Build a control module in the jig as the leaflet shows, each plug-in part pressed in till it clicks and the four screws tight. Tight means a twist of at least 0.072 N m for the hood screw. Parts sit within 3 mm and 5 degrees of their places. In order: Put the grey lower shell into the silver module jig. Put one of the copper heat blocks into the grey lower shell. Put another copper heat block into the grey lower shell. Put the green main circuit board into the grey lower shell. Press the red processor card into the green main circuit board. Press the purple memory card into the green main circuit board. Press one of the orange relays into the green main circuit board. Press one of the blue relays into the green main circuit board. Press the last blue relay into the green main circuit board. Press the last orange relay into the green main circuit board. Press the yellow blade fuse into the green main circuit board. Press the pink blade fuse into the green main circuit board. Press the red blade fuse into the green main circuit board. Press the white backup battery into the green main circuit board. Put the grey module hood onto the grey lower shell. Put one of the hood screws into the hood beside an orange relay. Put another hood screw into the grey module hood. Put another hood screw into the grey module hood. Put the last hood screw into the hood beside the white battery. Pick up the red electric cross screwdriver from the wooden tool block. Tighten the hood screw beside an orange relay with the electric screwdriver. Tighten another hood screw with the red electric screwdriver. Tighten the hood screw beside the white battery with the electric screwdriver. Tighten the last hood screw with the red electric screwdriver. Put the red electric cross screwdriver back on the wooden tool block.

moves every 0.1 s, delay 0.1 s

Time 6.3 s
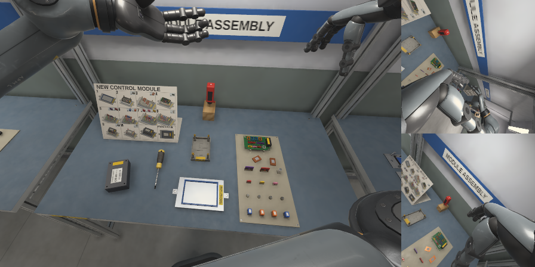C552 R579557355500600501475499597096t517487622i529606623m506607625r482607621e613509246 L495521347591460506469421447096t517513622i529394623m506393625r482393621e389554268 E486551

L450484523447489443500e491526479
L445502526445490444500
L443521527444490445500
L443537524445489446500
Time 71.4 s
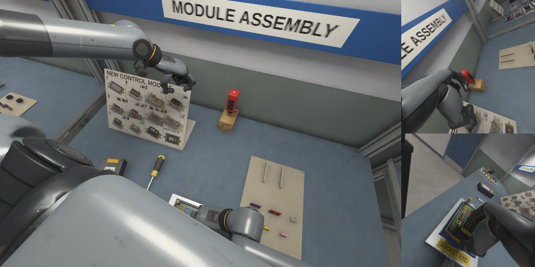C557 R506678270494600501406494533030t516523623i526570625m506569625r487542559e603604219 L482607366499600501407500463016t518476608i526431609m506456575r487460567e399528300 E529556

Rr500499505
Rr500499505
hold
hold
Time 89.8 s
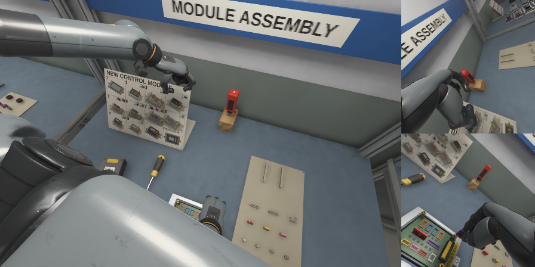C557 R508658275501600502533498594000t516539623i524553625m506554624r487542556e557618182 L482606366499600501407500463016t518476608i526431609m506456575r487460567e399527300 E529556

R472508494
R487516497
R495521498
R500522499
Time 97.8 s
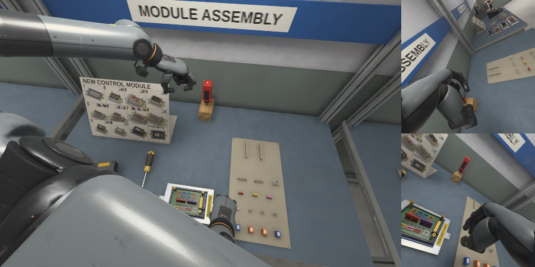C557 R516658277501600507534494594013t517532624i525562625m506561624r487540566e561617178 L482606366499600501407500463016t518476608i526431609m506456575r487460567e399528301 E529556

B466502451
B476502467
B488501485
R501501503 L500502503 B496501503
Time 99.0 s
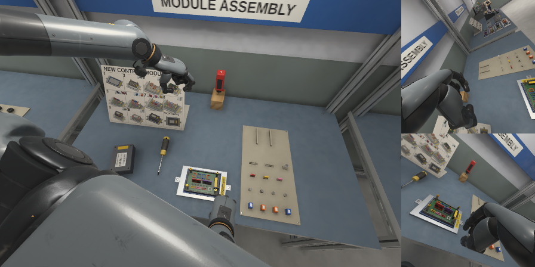C557 R516657277501600507534493594013t517532624i525562625m506561624r487540566e564617182 L482606366500600501407500464016t518476608i526431609m506456575r487460567e400527301 E529556

B483500575
B485500571
B486500564
B488500554
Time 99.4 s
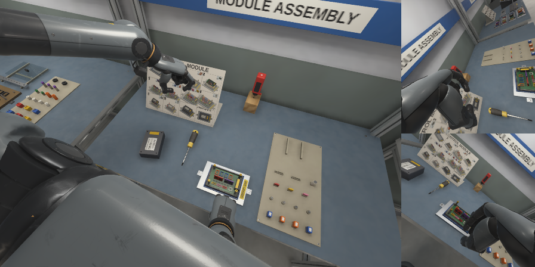C557 R516658277501600506534494594013t517532624i525562625m506561624r487540566e564617181 L482606366500600501407500463016t518476608i526431609m506456575r487460567e399526300 E529556

L503500500 B491500541
B494500527
hold
R502501501 L503500502
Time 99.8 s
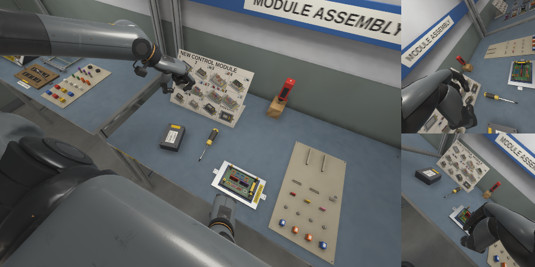C557 R516657277501600507534493594013t517532624i525562625m506561624r487540566e564617182 L482606366500600501407500463016t518476608i526431609m506456575r487460567e400527300 E529556

hold
hold
L500500499
hold
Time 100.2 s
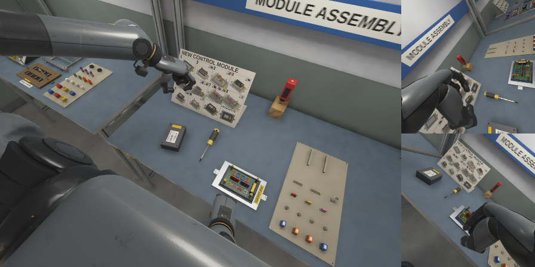C557 R516658277501600506534494594013t517532624i525562625m506561624r487540566e563617181 L482606366499600501407500463016t518476608i526431609m506456575r487460567e399527300 E529556

hold
hold
hold
Rt500499500i500502500
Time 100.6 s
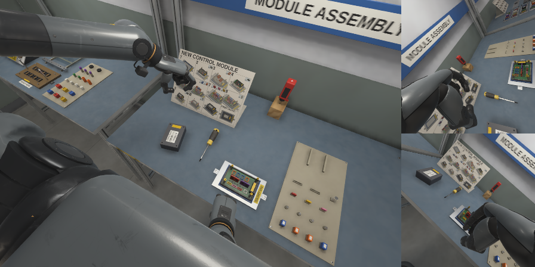C557 R516658277501600507534493594013t517532624i525562625m506561624r487540566e564617182 L482606366499600501407500463016t518476608i526431609m506456575r487460567e399527301 E529556

Rt500491502i501511502m500494495
Rt499475502i502527502m500483479
Rt500463500i504536500m500484464
Rt500465497i503532497m500490460
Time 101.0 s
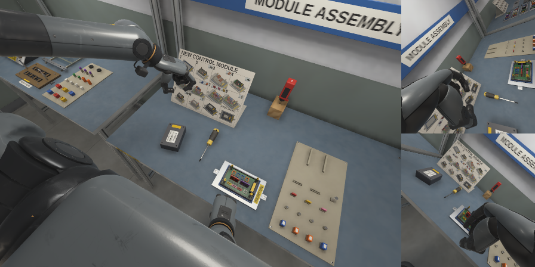C557 R516658277501600507534494594024t517523625i526573627m506554617r487540566e564617181 L482606366499600501407500463016t518476608i526431609m506456575r487460567e399527300 E529556

Rt501477496m500498475
Rm500499489
Rm500500495
hold
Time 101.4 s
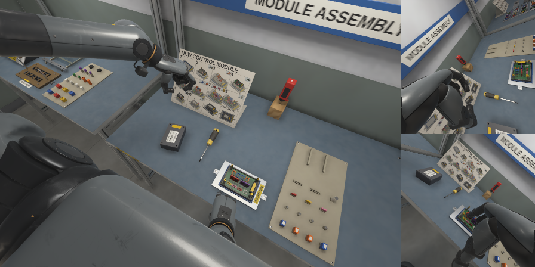C557 R516658277501600507534494594068t517489622i529604624m506543579r487540566e564617181 L482606366499600501407500463016t518476608i526431609m506456575r487460567e399527300 E529556

R505501499500501500500
R514503499499502500500
R527506497499504500500
R540509495499506501500
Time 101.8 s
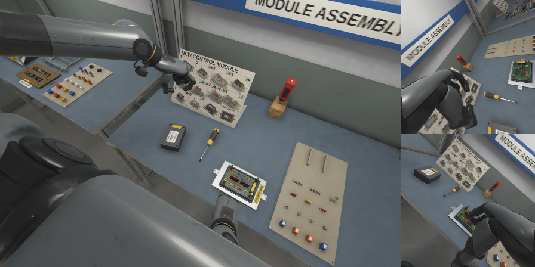C557 R519658277501600506535494593070t517488622i529604624m506544575r487540566e565617181 L482606366499600501407500463016t518476608i526431609m506456575r487460567e399527300 E529556

R547510494498507501500t500504501i500495501
R550511493498508500500t500510502i499489501e523487487
R549511493498508500500t500510501i499489500e522486488
R550510494498508501500t499512500i499492499e520486489
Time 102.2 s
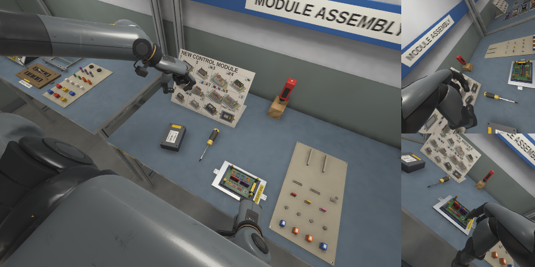C557 R538663275501600503545497589063t517492623i528598626m506544575r487540566e574612175 L482606366499600501407500463016t518476608i526431609m506456575r487460567e399527300 E529556

R551510494498509501500t499511500i499493499e519486490
R552510493498508500500t500512500i499489500
R552511492498508500500t500514500i499488500
R551512492498508500500t500512500i499488500
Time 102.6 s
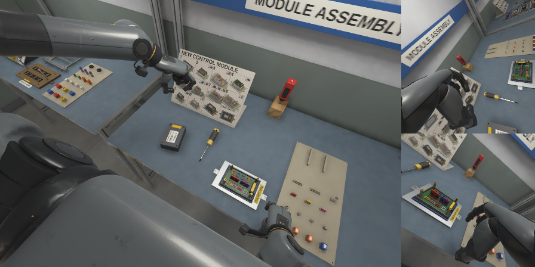C557 R560667272499600500556500583042t517506624i527586625m506544575r487540566e583605170 L482606366500600501407500463016t518476608i526431609m506456575r487460567e399527300 E529556

R550512492497508500500t500510500i499488500e515487496
R551513492497508500500t500508500i499493500e515488498
R546514494498508500500t500507500i499494500e512491499
R534515495499506500500t500498500
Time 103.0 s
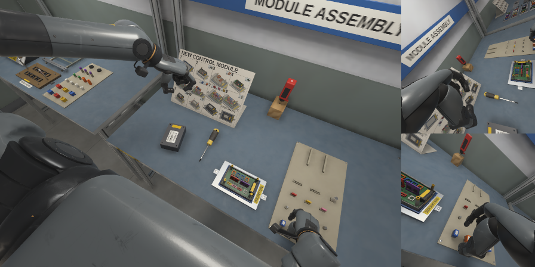C557 R582673269498600496565504576022t517519624i526572625m506544575r487540566e589600168 L482606366499600501407500463016t518476608i526431609m506456575r487460567e399527300 E529556

R522516496499503499500t500505499i499489498m500500498r500500499
R512519497500502500500t500503500i500499500m500500499r500500501
R506519499500501500500t501506499i500496499r500499500
R502516500t500501500i500504501m500500501r500500501
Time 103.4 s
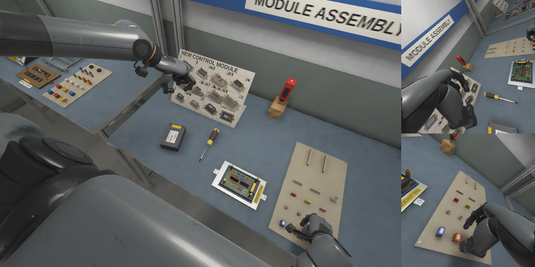C557 R593681267497600495570505571014t517523623i525564624m506544574r487540566e590599169 L482606366499600501407500463016t518476608i526431609m506456575r487460567e399527300 E529556

R499511500
R499505499
hold
hold
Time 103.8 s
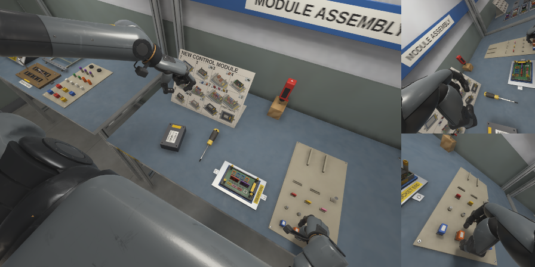C557 R594686267498600495570505571014t517525623i525567625m506544575r487540567e589601170 L482606366499600501407500463016t518476608i526431609m506456575r487460567e399527300 E529556

hold
hold
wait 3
R499504500
R498508500501501499500
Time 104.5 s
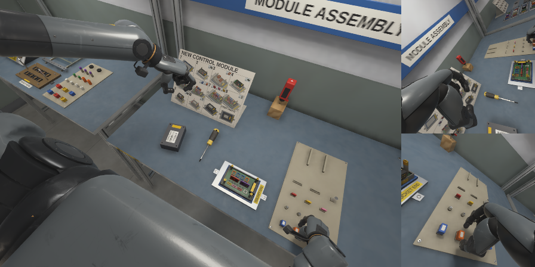C557 R594686267498600495570505571014t517525623i525568625m506544575r487540567e589601170 L482606366499600501407500463016t518476608i526431609m506456575r487460567e399527300 E529556

R499509501
R500509500500500500500
hold
R500502500
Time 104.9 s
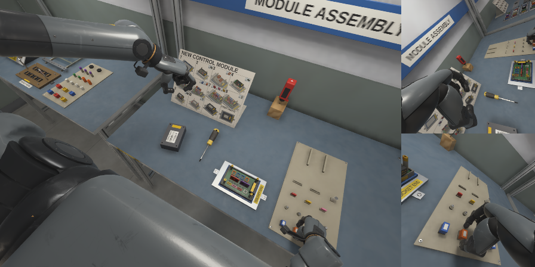C557 R594689267499600496571504571014t517525623i525568625m506544575r487540567e587603170 L482606366499600501407500463016t518476608i526431609m506456575r487460567e399527300 E529556

hold
Rt500504501i500494500
hold
Rt500505500i499494500
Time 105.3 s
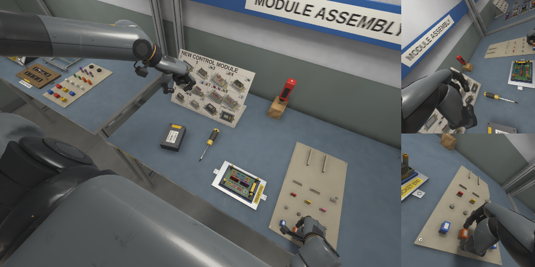C557 R594690267498600495570504571012t517526624i525565625m506544575r487540567e587603171 L482606366499600501407500463016t518476608i526431609m506456575r487460567e399527300 E529556

Rt500506500i500494500
Rt500506500i500499500
Rt500505499i499494498r500500499
Rt501512496i499486495m500500497r500500497
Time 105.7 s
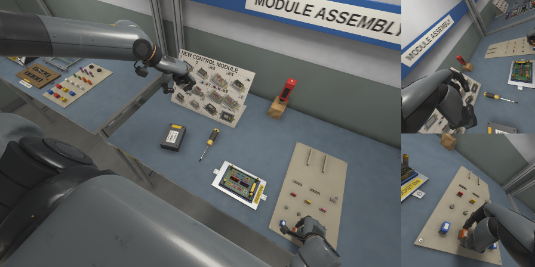C557 R593690267498600496570504571007t516530625i525562626m506544575r487540567e587603171 L482606366499600501407500463016t518476608i526431609m506456575r487460567e399527300 E529556

R500501500t502519493i498478491
Rt503520493i498478491m500500497r500500497
Rt504521493i498478491m500500497r500500497
Rm500500497r500500497
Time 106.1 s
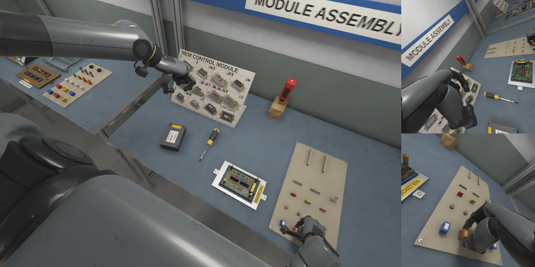C557 R593690267498600496570504571004t515531623i525560625m506544572r487540564e587603171 L482606366499600501407500463016t518476608i526431609m506456575r487460567e399527300 E529556

R500500499m500500497r500500497
Rm500500497r500500497
hold
Rt505521493m500500497r500501497
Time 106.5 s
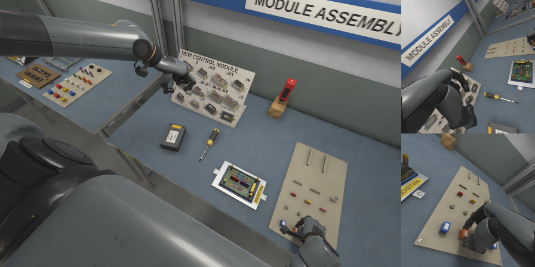C557 R593690267498600496570504571004t515531623i525560625m506544568r487541560e587603171 L482606366499600501407500463016t518476608i526431609m506456575r487460567e399527300 E529556

R500494499
R500484499m500500497e507493496
R498473501i498478490m500501498r500501499e509491495
R496465505e509491496
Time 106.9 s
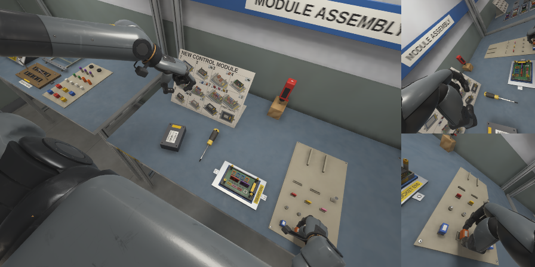C557 R593685267498600496570504571004t515531623i525560625m506544565r487541557e588602170 L482606366499600501407500463016t518476608i526431609m506456575r487460567e399527300 E529556

R488468514500501500500e503501504
R476479527e495517518
R467489536500501500500e488527530
R465494538500501499500e485529535
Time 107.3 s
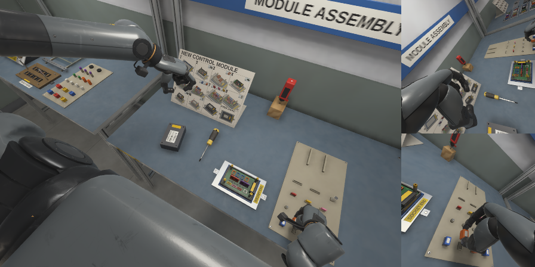C557 R587674274498600496571504570004t515531623i525560625m506545564r487542557e589603173 L482606366499600501407500463016t518476608i526431609m506456575r487460567e399527301 E529556

R465495538501501499500t507521493m500500499r500501499e483527537
R466495538501502500500e482524539
R465494538e481520541
R464495538501501500500e480517542
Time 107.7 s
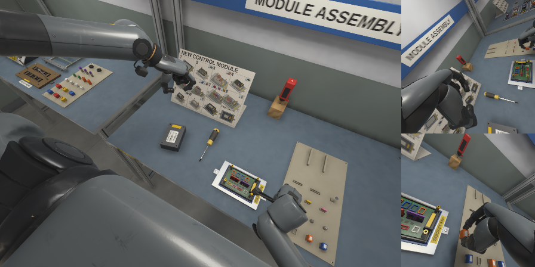C557 R572671290499600497573503569005t515531624i525560625m506545563r486543556e582615188 L482606366499600501407500463016t518476608i526431609m506456575r487460567e399527300 E529556

R463496538e479514542
R463496538501501500500e478510543
R464495537501502499500e477506543
R463493537e483502547
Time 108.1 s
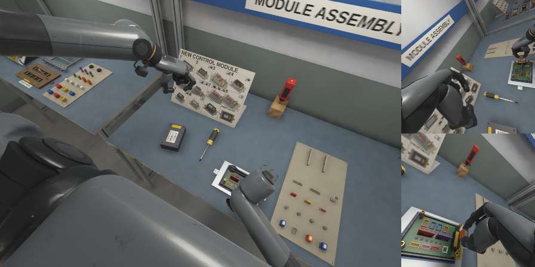C557 R554669309500600498574502567005t516531624i525560625m506545563r486543556e572621207 L482606366499600501407500463016t518476608i526431609m506456575r487460567e399527300 E529556

R466496534e490497544
R473502528501501500500e489496536
R482509519
R490515510
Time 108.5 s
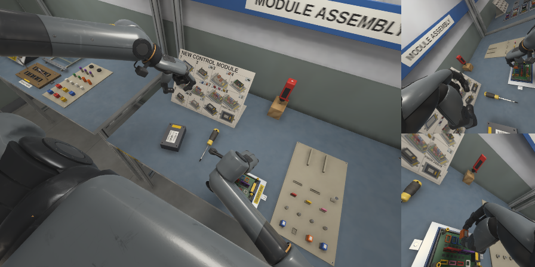C557 R540669322501600498575501566005t516531624i525560625m506545563r486543556e565620225 L482606366499600501407500463016t518476608i526431609m506456575r487460567e399527300 E529556

R496518504
R499519501
R501519499
R501517499
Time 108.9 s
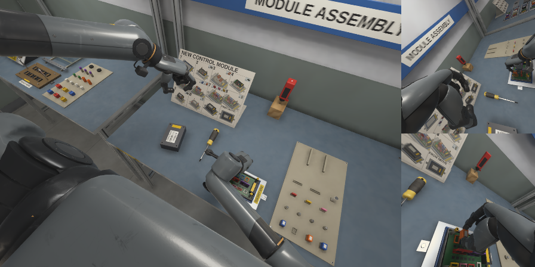C557 R538676324501600499575501566005t516531624i525560625m506545563r486543556e562620229 L482606366499600501407500463016t518476608i526431609m506456575r487460567e399527300 E529556

R500512499
hold
hold
hold
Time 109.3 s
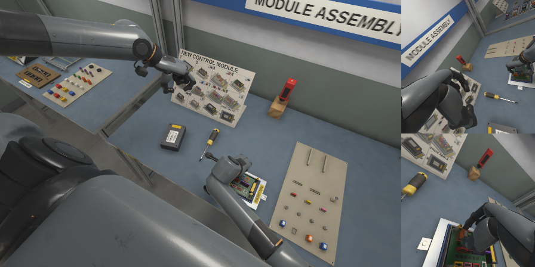C557 R538681324500600499575501566005t516531624i525560625m506545563r486543556e562620229 L482606366499600501407500463016t518476608i526431609m506456575r487460567e399527300 E529556

Rt507522493
R502501500499500500500
R503504500497500501500
R502505500497500501500
hold
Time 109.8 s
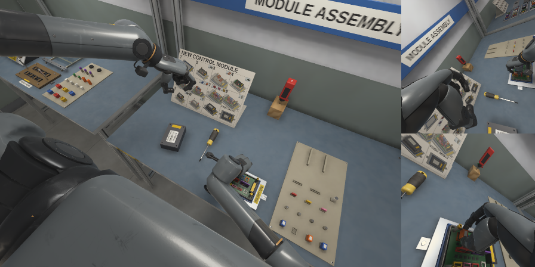C557 R539682324500600497575502566005t517531624i525560625m506545563r486543556e562620229 L482606366499600501407500463016t518476608i526431609m506456575r487460567e399527300 E529556

R500500500
hold
hold
R500502500500498500500
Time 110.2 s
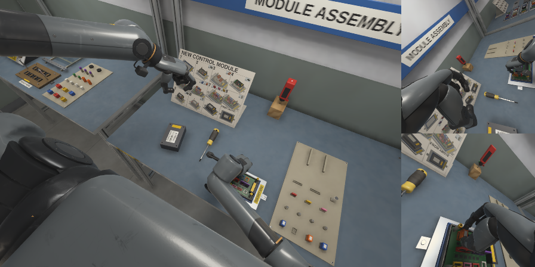C557 R539683324499600496575503566005t517531624i525560625m506545563r486543556e562620230 L482606366499600501407500463016t518476608i526431609m506456575r487460567e399527300 E529556

R500504500500497501500
R501506500500498501500
R500507500500499500500
R500508500
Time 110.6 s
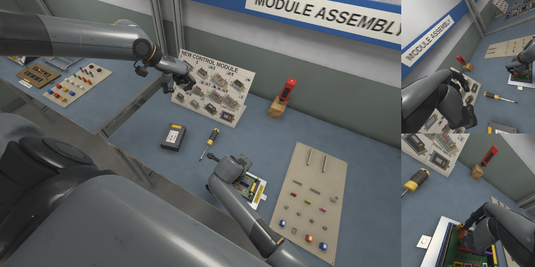C557 R539684324499600496573504568005t517531624i525560625m506545563r486543556e562620230 L482606366499600501407500463016t518476608i526431609m506456575r487460567e399527300 E529556

R500510499
hold
hold
hold
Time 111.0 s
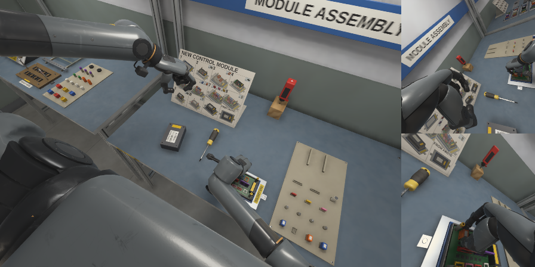C557 R539685325499600496573503568005t516531624i525560625m506545563r486543556e562620230 L482606366499600501407500463016t518476608i526431609m506456575r487460567e399527301 E529556

hold
R501503500t503511497i499489496
R502501501t500499500i500499500
R502501501i500501500
R501501500t500499500i500502500
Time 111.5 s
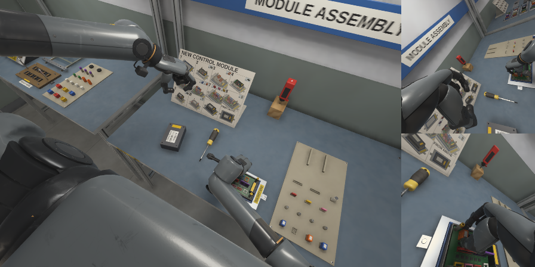C557 R539685324499600496573504568007t516529624i525560625m506545563r486543556e562620230 L482606366499600501407500463016t518476608i526431609m506456575r487460567e399527301 E529556

Rt500499500i500503500
hold
hold
R500489500t501500500
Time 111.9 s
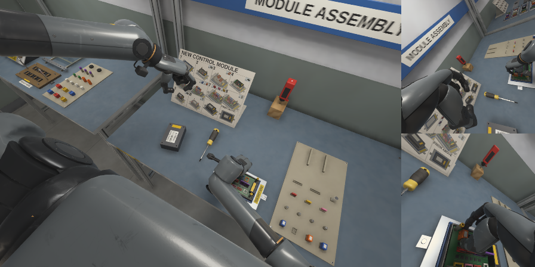C557 R539685324499600496573504568010t516527624i525563625m506545563r486543556e562620230 L482606366499600501407500463016t518476608i526431609m506456575r487460567e399527300 E529556

R501477500e506499499
R504469496m500500501r500499501e509500496
R508468490t500501500m500499506r500499505
R518480478500499500500m500500507r500499505
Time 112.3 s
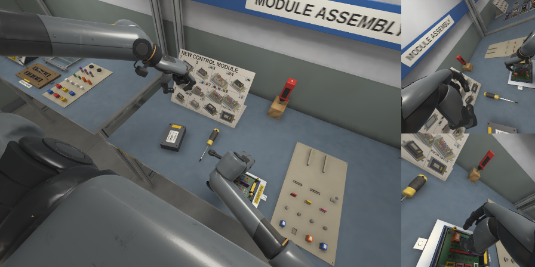C557 R540674323499600496573504568010t517527624i525563625m506545564r486543556e565620228 L482606366499600501407500463016t518476608i526431609m506456575r487460567e399527300 E529556

R528494467t500499500i500503500m500501507r500499505
R532502460499499500500t500497500i500505500m500500506r500499505
R533503459m500499505r500499505e525495457
R534503459500499500500m500499503r500499504e526491456
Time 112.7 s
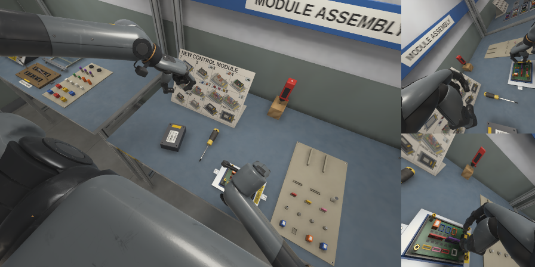C557 R552672309499600496572504569013t517526624i525566625m506544573r487541563e572621214 L482606366500600501407500463016t518476608i526431609m506456575r487460567e399527300 E529556

R533504459e523488455
R533504459499499501500e521485456
R533504460e521481458
R534504460500499500500
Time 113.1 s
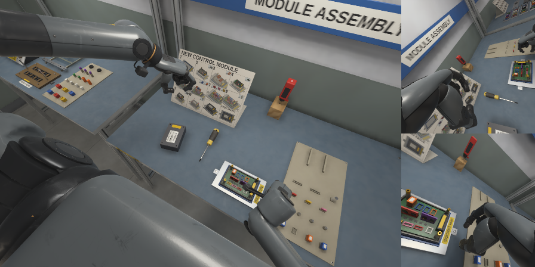C557 R567673291498600495571505571014t517525624i525568625m506544574r487540566e583616194 L482606366500600501407500463016t518476608i526431609m506456575r487460567e399527300 E529556

R533504461500499500500
R527508468
R519513478
R511517488
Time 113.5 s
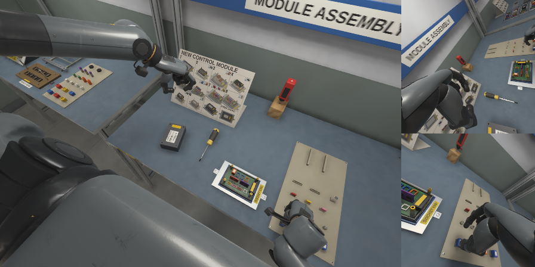C557 R580676276498600495570505571014t517525624i525568625m506544574r487540566e590606178 L482606366499600501407500463016t518476608i526431609m506456575r487460567e399527301 E529556

R505519494
R502517498e501501503
R501514499500499500500e501502504
R501508499e499502502
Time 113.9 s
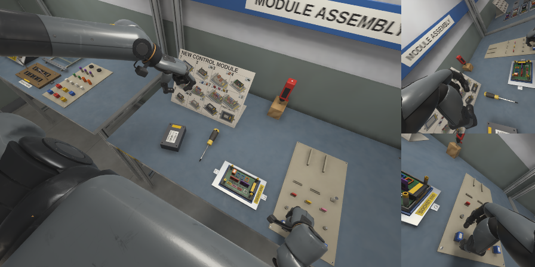C557 R583683273498600495570505571014t517525624i525568625m506544574r487540566e591604176 L482606366499600501407500463016t518476608i526431609m506456575r487460567e399527300 E529556

R500503499500500500500e499501501
hold
hold
R499505500
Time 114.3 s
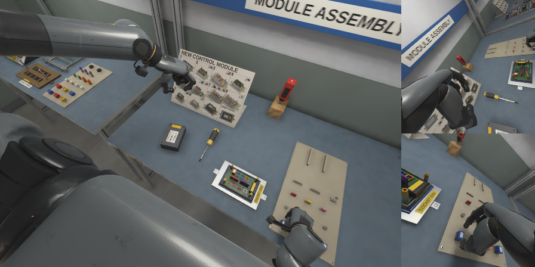C557 R583685273498600495570505572014t517525624i525568625m506544574r487540566e591605177 L482606366499600501407500463016t518476608i526431609m506456575r487460567e399527300 E529556

R500509500
R500510500
R500510500
hold
